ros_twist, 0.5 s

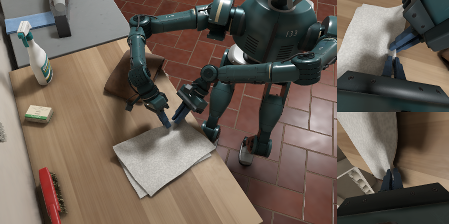R 512 -280 40, 22 55 -81, -51 -64 -58, 6. L 479 -252 41, 59 -38 -71, -62 -78 -10, 8. Camera 1099 -91 940, -57 -18 -80, -32 95 2

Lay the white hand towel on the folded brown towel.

right_twist: {linear: {x: 0.000, y: 0.000, z: 0.000}, angular: {x: 0.00, y: 0.00, z: 0.00}}
right_gripper: {position: 0.000}
left_twist: {linear: {x: -0.001, y: 0.000, z: 0.000}, angular: {x: 0.01, y: 0.00, z: 0.00}}
left_gripper: {position: 0.050}
